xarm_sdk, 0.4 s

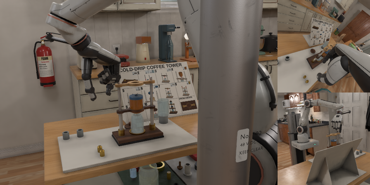R 625 155 244, 0 -2 -100, 50 -86 2, 30, tips 22 30 176, 22 101 178, 9 62 104, -14 57 93, -30 56 84. Camera -254 313 466, 92 -31 -25, -33 -94 -4
arm.set_servo_cartesian([625.2, 154.7, 243.6, 179.1, 0.2, 30.2])
arm.set_gripper_position(188)
arm.move_thumb(21.7, 29.9, 176.2)
arm.move_index(21.9, 100.8, 177.7)
arm.move_middle(8.6, 61.8, 104.2)
arm.move_ring(-13.9, 57.2, 92.9)
arm.move_little(-30.3, 55.7, 84.1)

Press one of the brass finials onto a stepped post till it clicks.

arm.set_servo_cartesian([628.2, 174.6, 144.8, 179.8, 0.0, 23.6])
arm.set_gripper_position(104)
arm.move_thumb(21.7, 33.3, 176.3)
arm.move_index(22.0, 98.6, 177.9)
arm.move_middle(7.9, 61.7, 105.3)
arm.move_ring(-14.1, 56.4, 93.6)
arm.move_little(-29.4, 55.7, 84.8)
